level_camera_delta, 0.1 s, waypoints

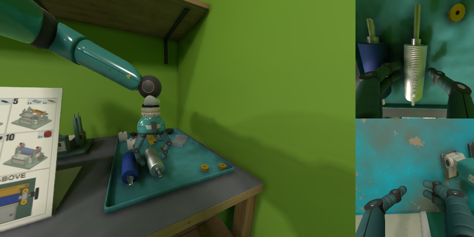R 99 699 -466, 0 100 0, -41 0 91, 33, tips 0 -26 146, 12 24 147, -12 24 147. L -85 210 378, 0 100 1, 92 0 39, 54, tips 0 36 146, 12 -35 147, -12 -35 147. Base. Head 46 11. Camera 1045, 0 19 98, 100 0 0

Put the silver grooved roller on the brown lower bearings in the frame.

R500500500500500500501t500500500i500500500m500500500 L500503500500500500501t500500500i500500500m500500500 B500500500 E500495
